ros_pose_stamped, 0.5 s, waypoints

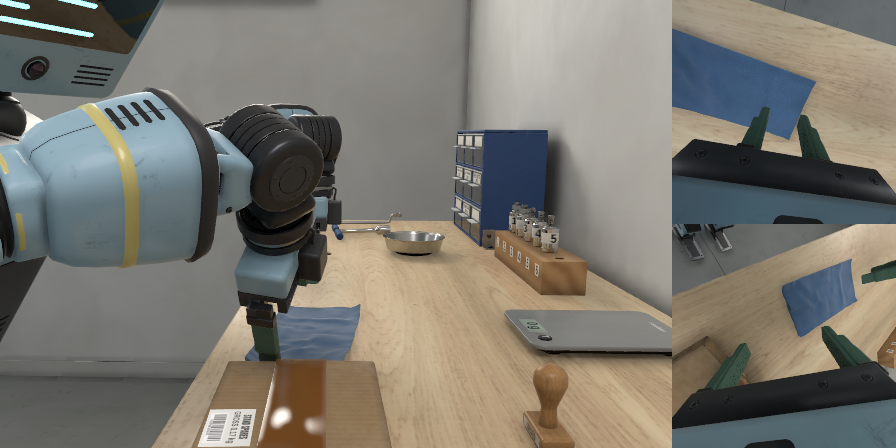R 550 -213 96, 0 57 -82, 20 80 56, 100. L 561 90 72, 0 0 -100, -1 100 0, 40. Camera 617 -847 286, -2 99 -15, 100 2 1
right_pose: {position: {x: 0.5498, y: -0.2133, z: 0.0956}, orientation: {x: -0.095, y: -0.949, z: -0.299, w: 0.029}}
right_gripper: {position: 0.1004}
left_pose: {position: {x: 0.5613, y: 0.0903, z: 0.0719}, orientation: {x: -0.004, y: 1.000, z: 0.000, w: 0.002}}
left_gripper: {position: 0.0400}

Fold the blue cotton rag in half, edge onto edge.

right_pose: {position: {x: 0.5498, y: -0.2134, z: 0.0955}, orientation: {x: -0.096, y: -0.949, z: -0.299, w: 0.029}}
left_pose: {position: {x: 0.5740, y: 0.0943, z: 0.0155}, orientation: {x: 0.050, y: 0.999, z: 0.005, w: 0.000}}
